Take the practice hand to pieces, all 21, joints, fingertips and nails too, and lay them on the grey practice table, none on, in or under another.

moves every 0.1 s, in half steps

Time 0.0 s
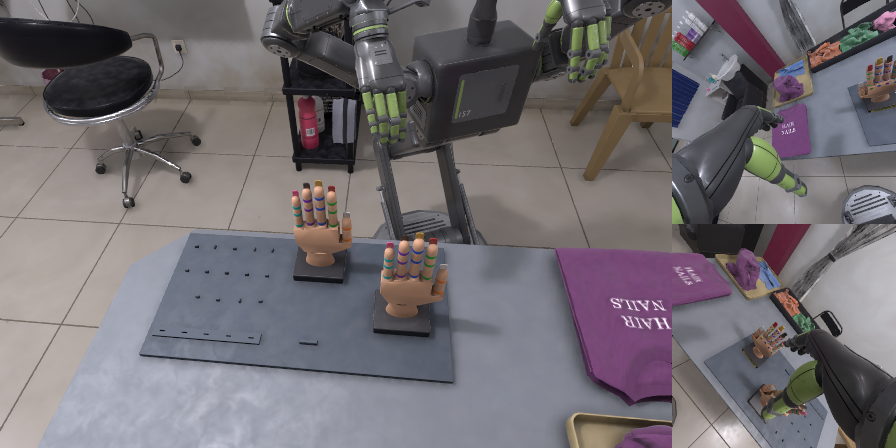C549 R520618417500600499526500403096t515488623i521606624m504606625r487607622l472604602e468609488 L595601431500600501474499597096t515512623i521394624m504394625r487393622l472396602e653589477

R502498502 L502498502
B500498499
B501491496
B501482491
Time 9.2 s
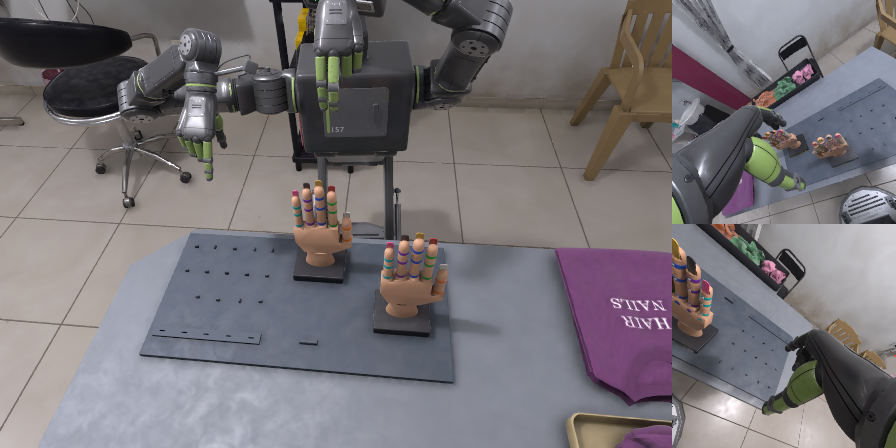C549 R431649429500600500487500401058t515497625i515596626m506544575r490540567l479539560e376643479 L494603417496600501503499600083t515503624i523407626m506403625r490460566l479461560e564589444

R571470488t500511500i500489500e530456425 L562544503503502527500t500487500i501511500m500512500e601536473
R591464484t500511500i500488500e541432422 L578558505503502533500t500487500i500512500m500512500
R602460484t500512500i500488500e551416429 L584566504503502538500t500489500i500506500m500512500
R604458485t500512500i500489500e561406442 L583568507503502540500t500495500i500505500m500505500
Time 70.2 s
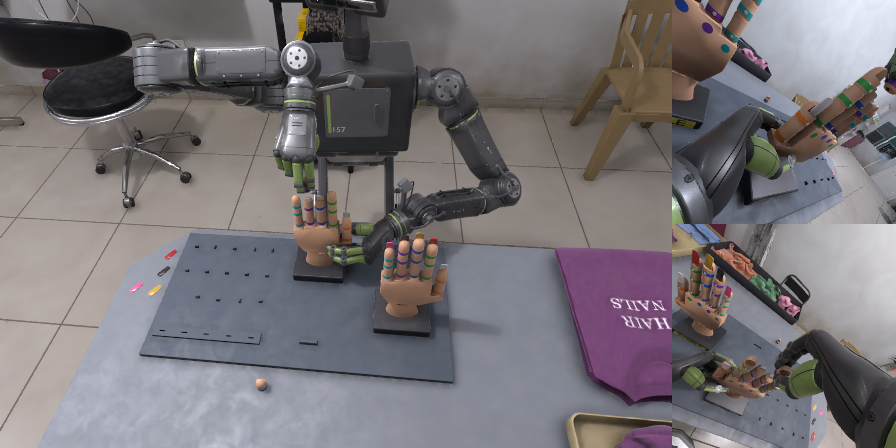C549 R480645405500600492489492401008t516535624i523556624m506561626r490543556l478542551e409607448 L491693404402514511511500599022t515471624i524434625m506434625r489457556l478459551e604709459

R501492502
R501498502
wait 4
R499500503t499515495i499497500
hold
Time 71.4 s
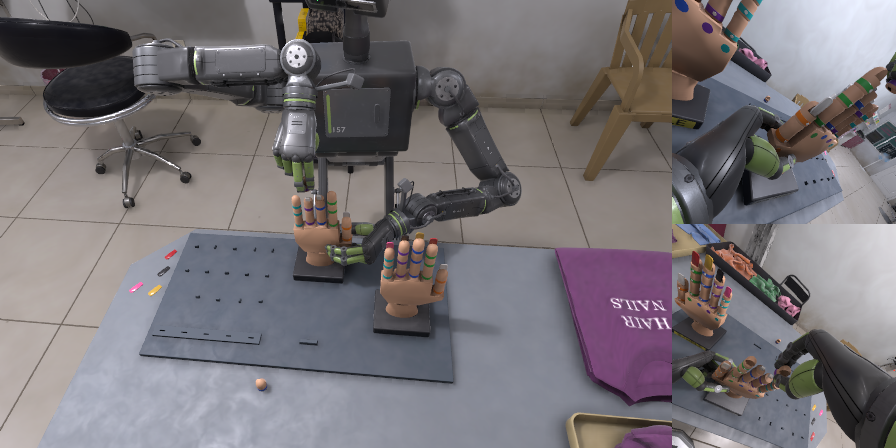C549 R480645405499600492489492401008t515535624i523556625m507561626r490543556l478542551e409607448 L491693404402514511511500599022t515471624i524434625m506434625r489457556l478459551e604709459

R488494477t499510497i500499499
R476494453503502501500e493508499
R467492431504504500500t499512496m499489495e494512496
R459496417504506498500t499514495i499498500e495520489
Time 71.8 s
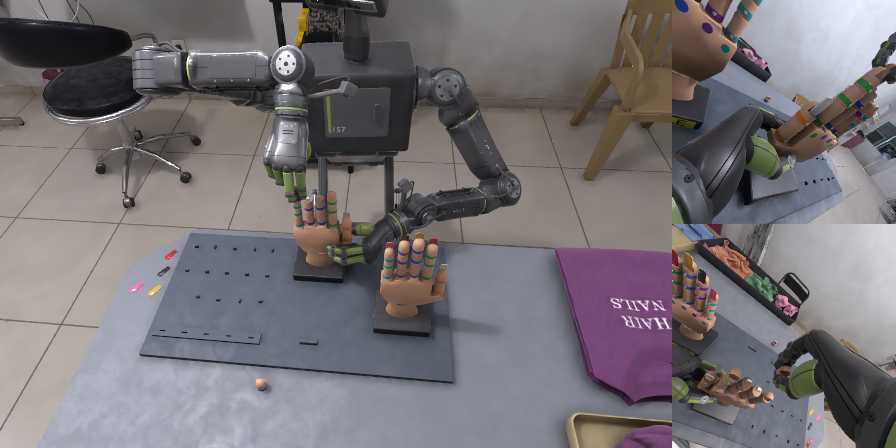C549 R476644396499600494487494401009t515535624i524556624m507561625r490543556l478542551e408609448 L491693404402514511511500599022t515471624i524434625m506434625r489457556l478459551e604709459

R456506410504506498500e498524484
R456520410504506498500t500514495i499497499m499488495
R457532412m499489495
R460548419498506501500
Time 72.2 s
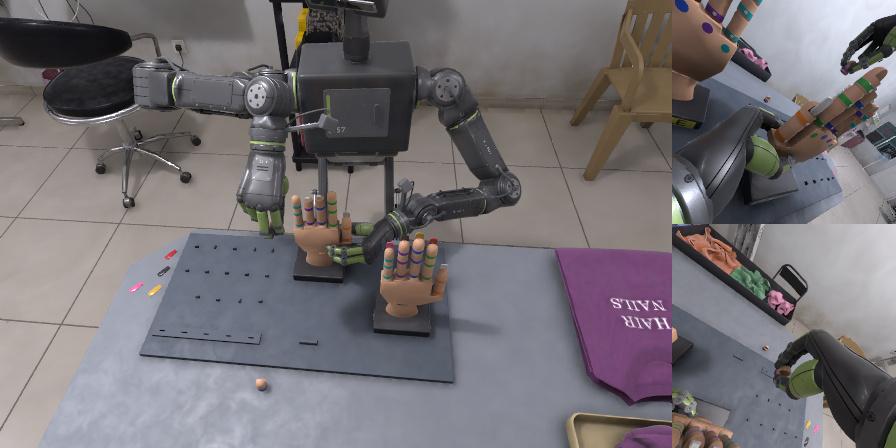C549 R466648376500600498483498401008t515535624i523556624m506561625r490543556l478542551e407615443 L491693404402514511511500599022t515471624i524434625m506434625r489457556l478459551e604709459

R463560427t500513496i500498499
R467570431496506502500
R469574435496506500500
R471576436496506500500
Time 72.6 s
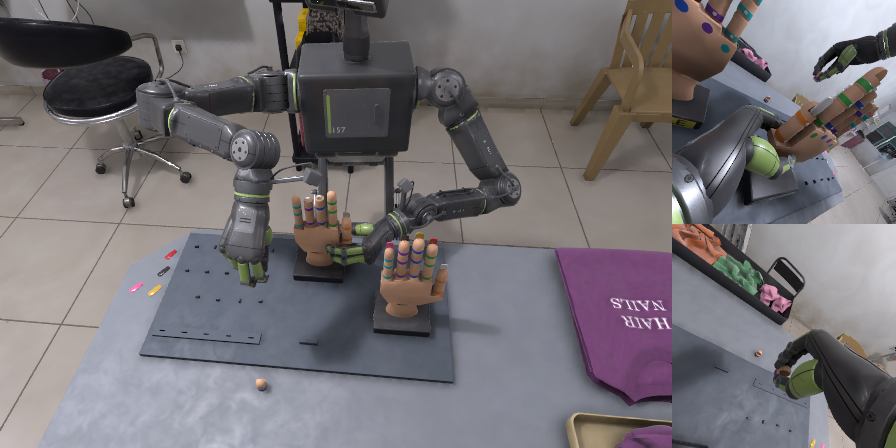C549 R458663360499600496479496402008t515535624i523556624m506561625r490543556l478542551e408623438 L491693404402514511511500599022t515471624i524434625m506434625r489457556l478459551e604709459

R471574436496506500500
R471574436496506502500
R471576436496506502500
R472578438496506500500
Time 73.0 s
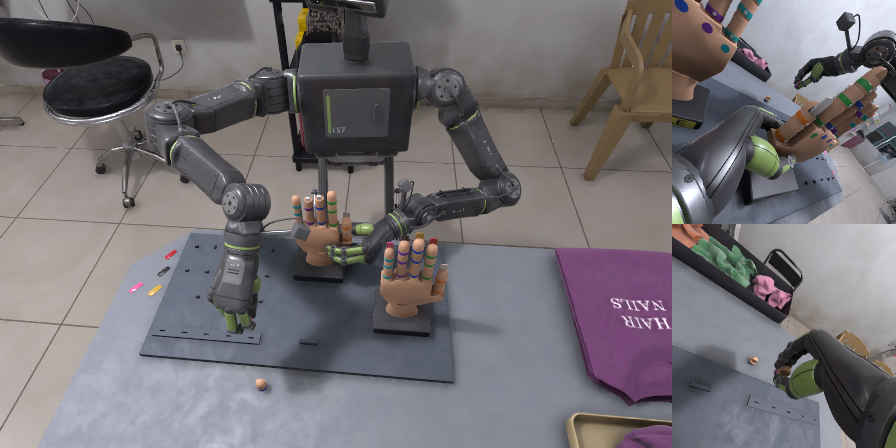C549 R451680346498600495474495404008t515535624i523556624m506561625r490543556l478542551e411632433 L491693404402514511511500599022t515471624i524434625m506434625r489457556l478459551e604709460

R473578440496506500500
R476582447496504500500
R482590458496504500500
R489588474
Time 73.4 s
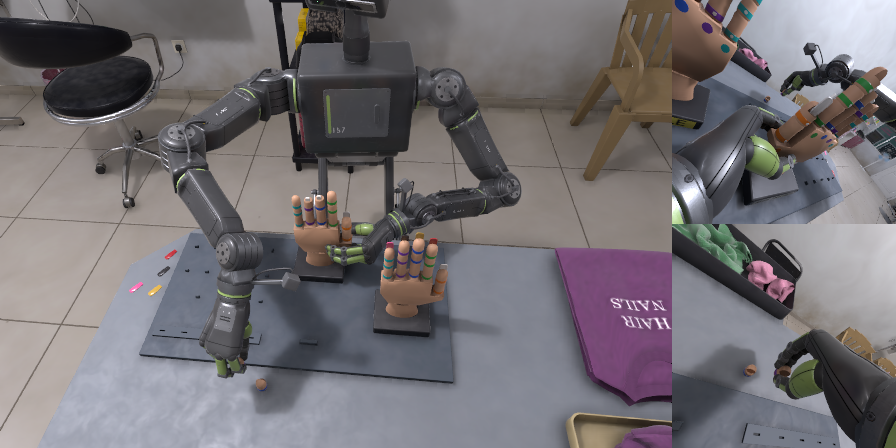C549 R445698335498600493471493405008t515535624i523556624m506561625r490543556l478542551e416642428 L491693404402514511511500599022t515471624i524434625m506434625r489457556l478459551e604710460

R498578490e513536490
R502558499e511524491
R503540501
R501520502
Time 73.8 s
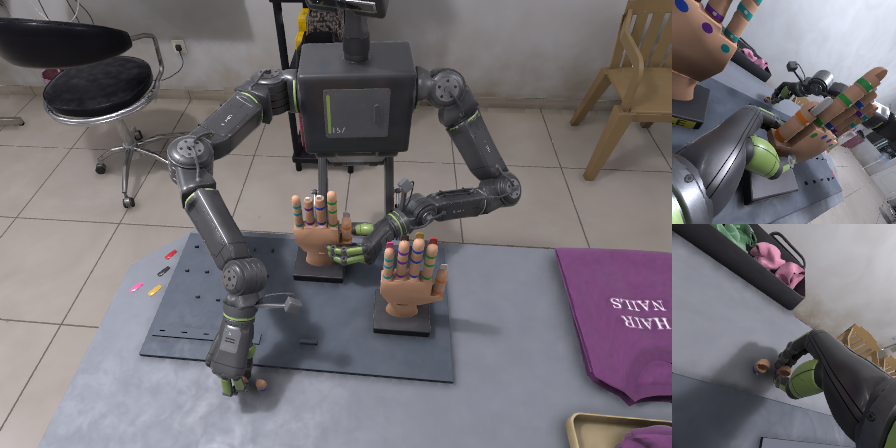C549 R445712333497600492470492405008t515535624i523556624m506561625r490543556l478542551e418648426 L491693404402514511511500599022t515471624i524434625m506434625r489457556l478459551e604710460

R502506504
hold
R501498502
hold
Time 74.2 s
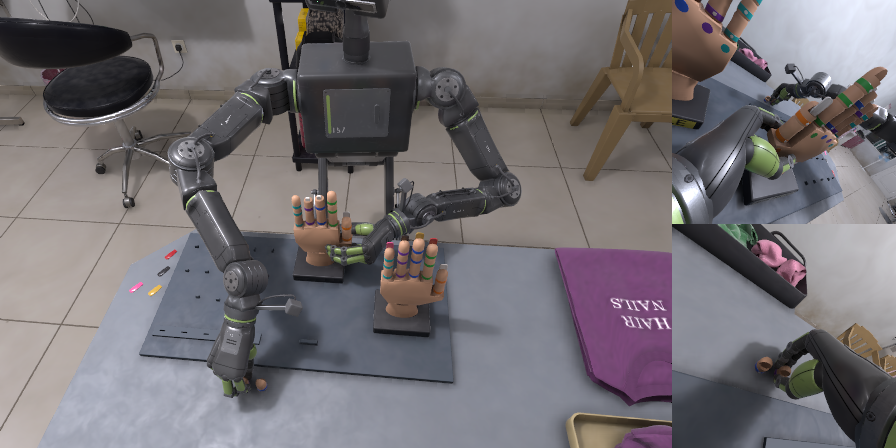C549 R445713333498600492470492405008t515535624i523556624m506561625r490543556l478542551e418649426 L491693404402514511511500599022t515471624i524434625m506434625r489457556l478459551e604710460

Rt499507498i500499500m500494497
R501500502t499500500i500499500m500500501
Rt500498500i500502500m500502500 Lt499472489m500515494
Rt500496500i500504500m500504500
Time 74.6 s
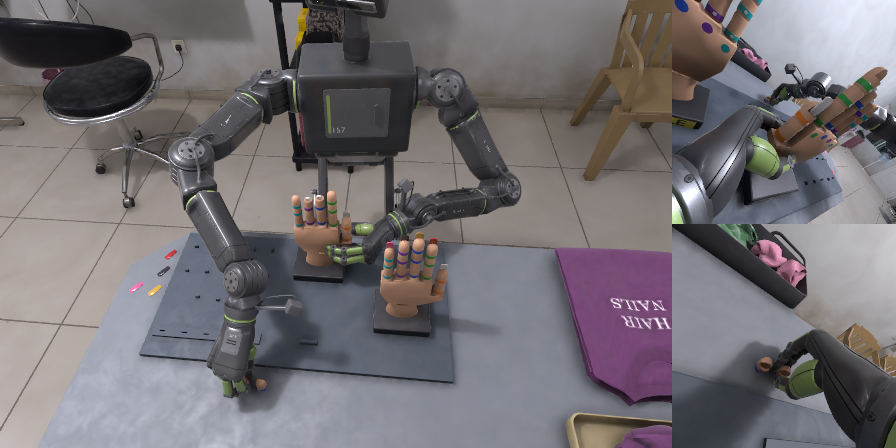C549 R445713333498600492470492405011t515533624i524556624m506562626r490543556l478542551e418649426 L491693404402514511511500599022t515471624i524434625m506434625r489457556l478459551e604710460

Rt500490499i501512500m500510499r500499502l500499501
Rt500486500i500516501m500515499r500497503l500498504
R501490502t500489500m500509500r500498506l500499503
R501476502t500495500m500503500r500499504l501499505
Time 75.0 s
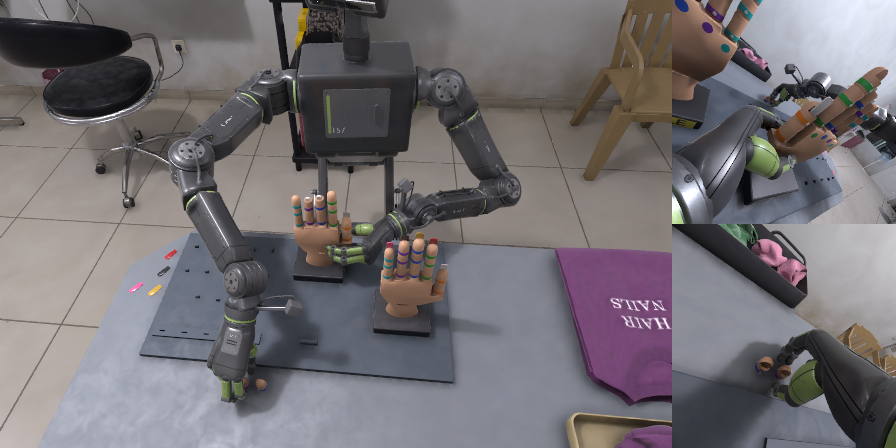C549 R445713333498600492470492405038t515521624i524572625m506575625r490540560l478540554e418649426 L491693404402514511511500599022t515471624i524434625m507434625r489457556l478459551e604710460

R501454502t500499500
R502436504r500500502l501499504
R510422518r500500502l500500502
R522414537500496500500r500500502l500500502
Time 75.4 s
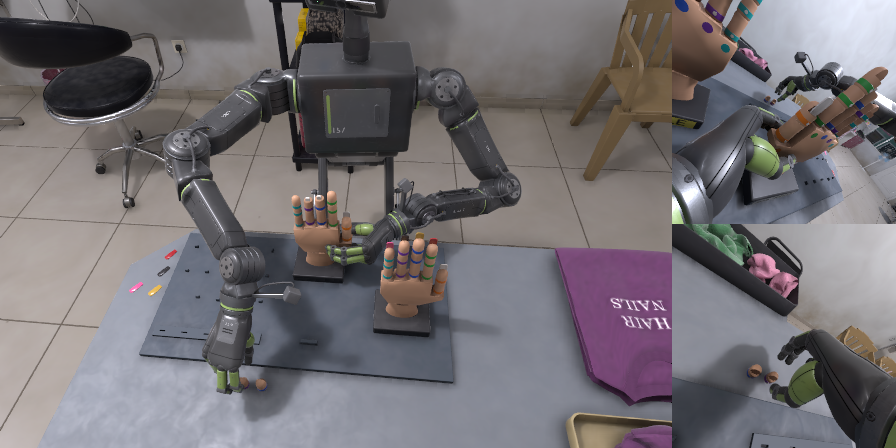C549 R446701334498600492470492405040t515520624i524574625m506575625r490540563l479539559e416643427 L491693404402514511511500599022t515471624i524434625m507434625r489457556l478459551e604710460

R530414552500494500500r500500502
R539420562503494501500r500500502
R544424569503494501500
R544426570500494500500
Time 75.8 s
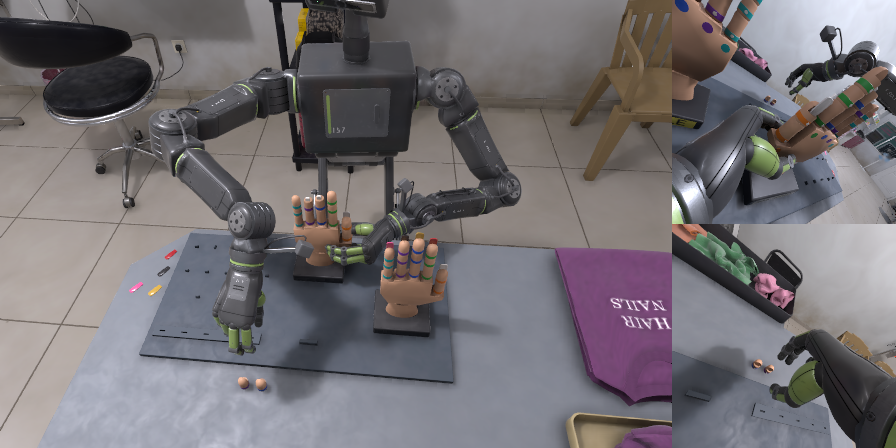C549 R454684346498600492475492404040t515520624i524574625m506575625r490540565l479539560e411633432 L491693404402514511511500599022t515471624i524434625m507434625r489457556l478459551e604710460

R544426570500494500500
R544428569502494499500
R545428568502492499500
R545428568503492501500
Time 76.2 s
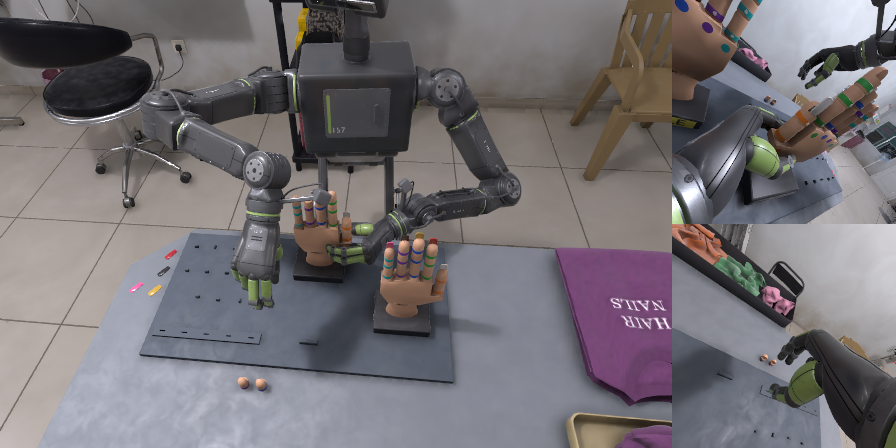C549 R463668360499600491480491402040t515520624i524574625m506575625r490540566l479539560e409625437 L491693404402514511511500599022t515471624i524434625m507434625r489457556l478459551e604710460

R546426570503494501500
R545426568500494500500e511452517
R546428570500494500500
R548434573502494499500
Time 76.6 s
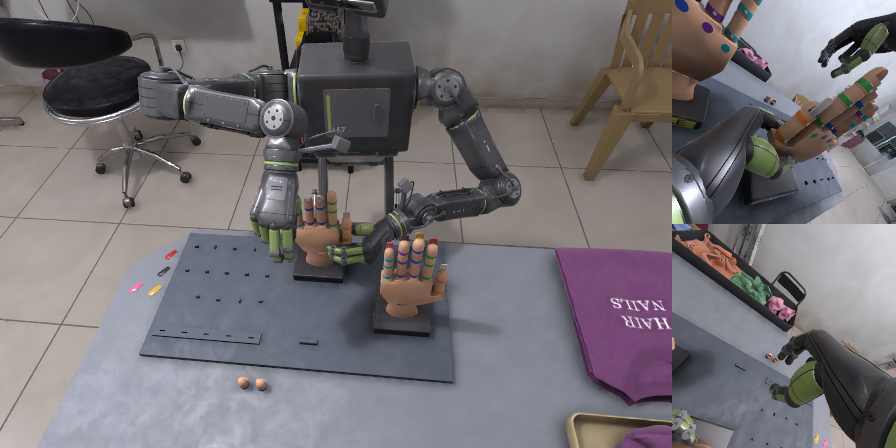C549 R473653375499600491484491402040t515520624i524574625m506575625r490540566l479539560e411615440 L491693404402514511511500599022t515471624i524434625m507434625r489457556l478459551e604709459

R551444576502494499500
R553458582501494502500
R555478585
R554494584502498499500
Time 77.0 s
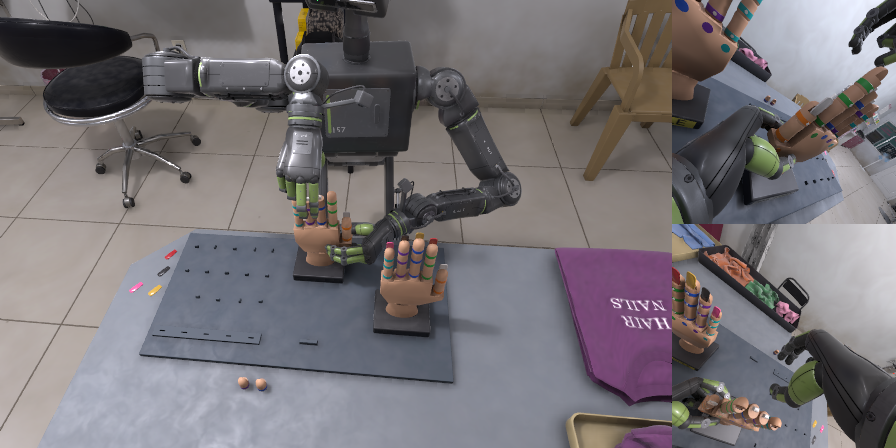C549 R484644392499600491488491401040t515520624i524574625m506575625r490540566l479539560e416607442 L491693404402514511511500599022t515471624i524434625m507434625r489457556l478459551e604709459

R546504570
R532508552
R519508531
R508504514500500500500
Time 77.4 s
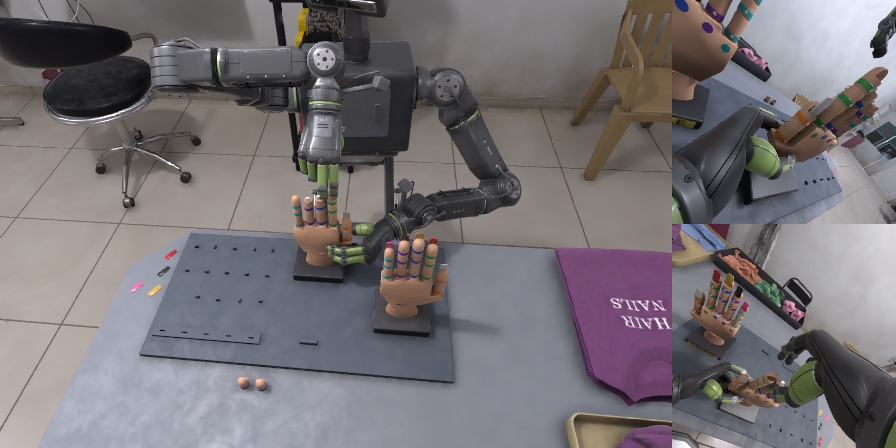C549 R492646403499600492488492401040t515520624i524574625m506575625r490540566l479539560e420604442 L491693404402514511511500599022t515471624i524434625m507434625r489457556l478459551e604709459

hold
hold
R499520503t500505500i500494500m500495500e497502499
R500540504t500512500i500488500m500488500
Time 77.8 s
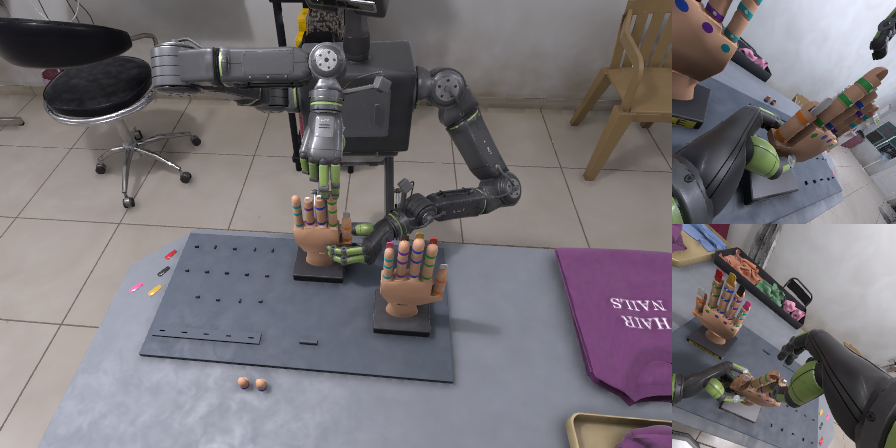C549 R492648404499600492488492401037t515521624i524572625m506573625r490540566l479539560e420604442 L491693404402514511511500599022t515471624i524434625m507434625r489457556l478459551e604709459

R500540504i500488500m500488500
R501528502t500510500i500495500m500489500
R501512502t500503500i500495500m500495500
Rt500499500m500502500
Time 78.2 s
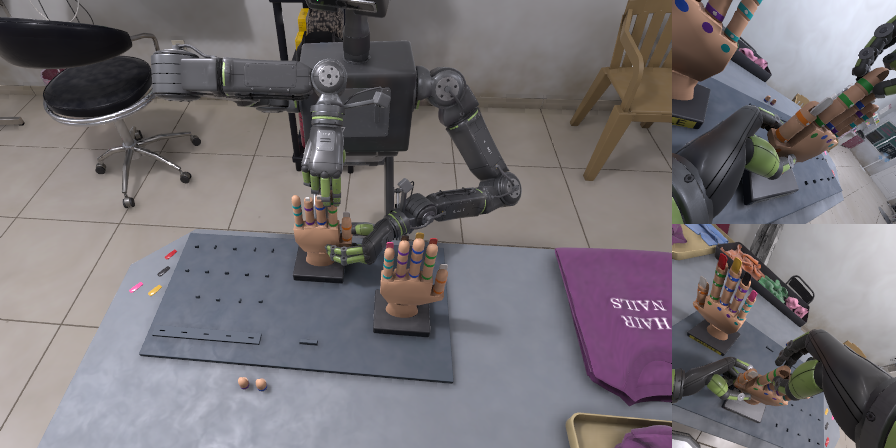C549 R493654404499600492488492401015t515532624i524562626m506561626r490540566l479539560e420606440 L491693404402514511511500599022t515471624i524434625m507434625r489457556l478459551e604709459

Rt501509497i499494498m500495497r500500499l500500499
R499500503t502521492i498491496m500489495r500500497l500500497
Rt503524490i498489495m500487494l501500497
Rt502518493i499493497m499490495r500500497
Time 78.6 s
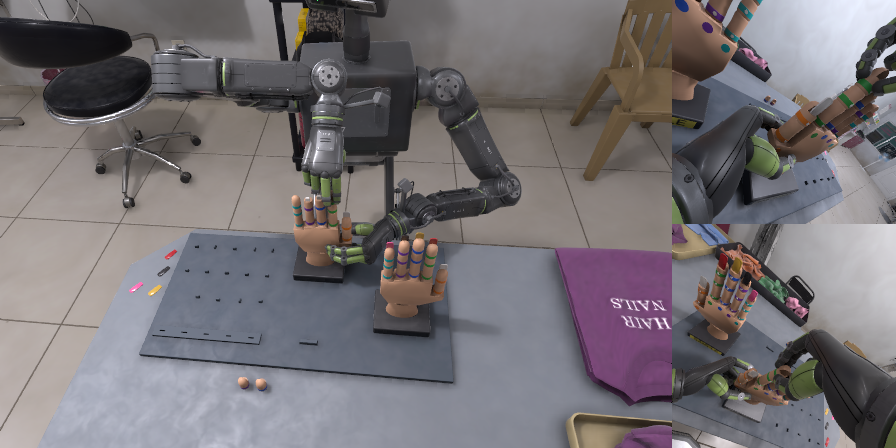C549 R493654404499600492488492401009t516535623i523557624m507561625r491540563l479539557e420606440 L491693404402514511511500599022t515471624i524434625m507434625r489457556l478459551e604709459

Ri499493498m499489496r500500497l501501498
Rt501517494l500500498
Rr500500497l500500498
Rt501518493i498492497m500488495l500500498
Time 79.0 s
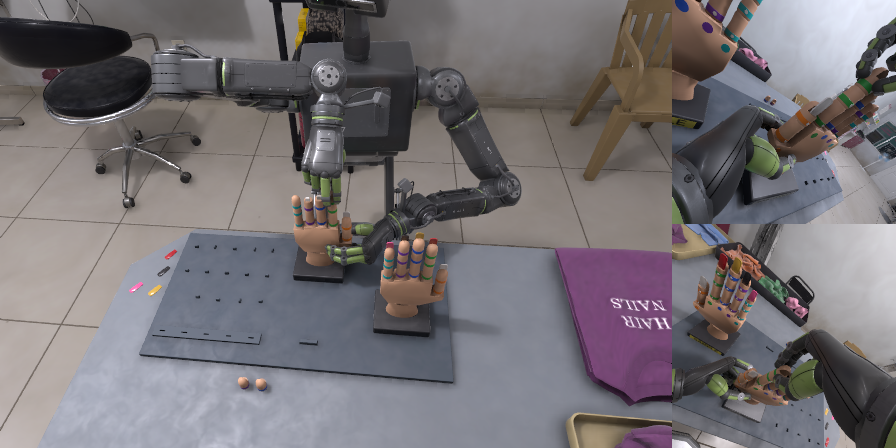C549 R493654404499600492488492401009t516535623i523557624m506561625r491540559l479540554e420606440 L491693404402514511511500599022t515471624i524434625m507434625r489457556l478459551e604709459

Rt501520492r499501497l500501498
Rt501521491i498491496m499487494l500501498
R499496503l500501498
R499492503t500518493i499493497m499489495r500501499
R501488502t500513496i499495498m500491496r500501499l500501499
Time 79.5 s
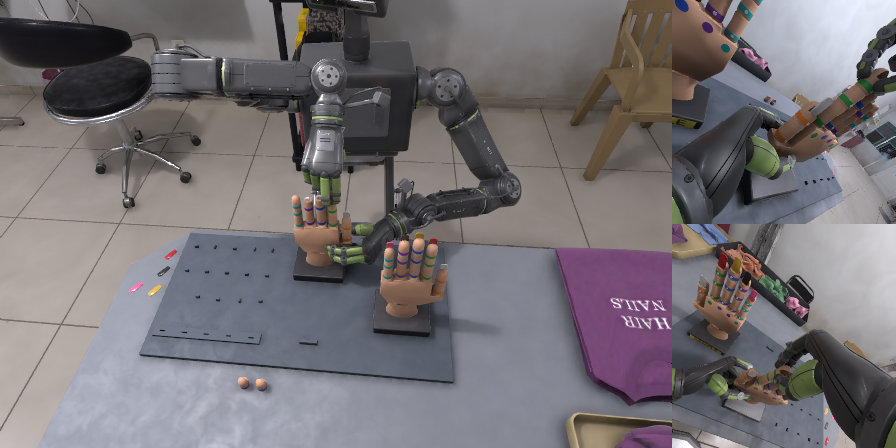C549 R492654404499600493489492401009t516535623i523557624m506561625r490541557l478541552e420606440 L491693404402514511511500599022t515471624i524434625m507434625r489457556l478459551e604709459

R501486502t500514495m500490496r500501499l500501499
R501482502t500517494i499494498m500489495r500501499
R499482503t501519493i499493498m500488495r500502499
R499482503i499493497m499488494
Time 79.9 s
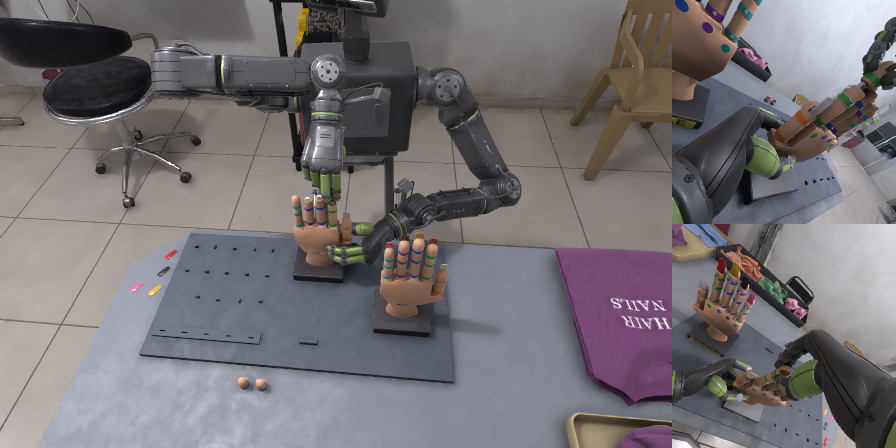C549 R493651404499600492488492401009t515535623i523556624m507561625r490543556l478542551e420606441 L491693404402514511511500599022t515471624i524434625m507434625r489457556l478459551e604709460

R499486503t500516494i499495498m499489495 Lt500472489
R501482502t499511496i499497499m500492496
R501478502
R500484504t499512496m500491496
